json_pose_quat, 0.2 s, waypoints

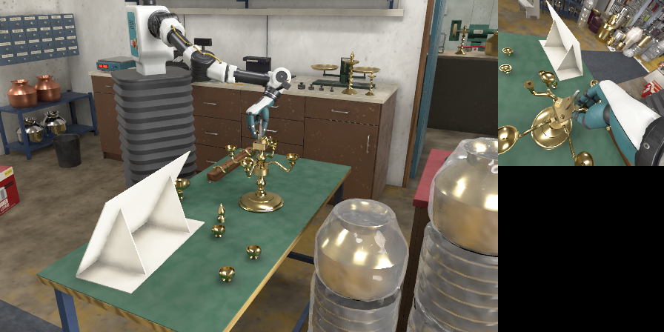R 161 -747 271, -3 -22 -98, -98 19 -2, 2, tips 18 40 124, 23 64 128, 4 50 124, -10 38 59, -21 38 54. Base. Camera -568 -2068 740, 43 83 -37, 89 -46 -1
{"arm": {"position": [0.161, -0.747, 0.271], "rotation": [0.080, 0.632, -0.767, 0.076], "gripper": 0.002, "thumb": [0.018, 0.040, 0.124], "index": [0.023, 0.064, 0.128], "middle": [0.004, 0.050, 0.124], "ring": [-0.010, 0.038, 0.059], "little": [-0.021, 0.038, 0.054]}, "base": [0.000, 0.000, 0.000]}

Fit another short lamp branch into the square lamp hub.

{"arm": {"rotation": [0.080, 0.632, -0.767, 0.077], "gripper": 0.000, "thumb": [0.019, 0.050, 0.121], "index": [0.022, 0.056, 0.126], "middle": [0.005, 0.048, 0.123], "ring": [-0.010, 0.037, 0.059], "little": [-0.021, 0.038, 0.055]}}
